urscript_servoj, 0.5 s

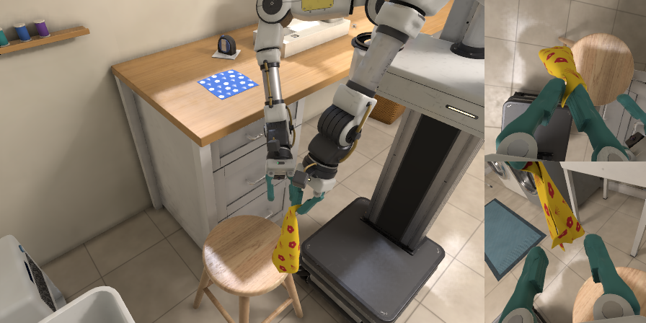R joints 59 92 30 106 84 35 -13, 432 -132 753, 60 71 -37, 76 -64 0, 37. L joints -50 56 -20 102 34 7 3, 470 -45 816, 37 -3 -93, -8 -100 0, 2. Torso joints 681. Camera 846 219 1332, -48 -58 -66, -77 64 -1
servoj([1.0258, 1.5991, 0.5214, 1.8509, 1.4645, 0.6129, -0.2339]) # right
rq_move(123) # right
servoj([-0.8722, 0.9693, -0.3492, 1.7821, 0.5883, 0.1195, 0.0568]) # left
rq_move(249) # left
set_torso([0.681])

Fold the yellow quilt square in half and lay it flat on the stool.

rq_move(255) # left
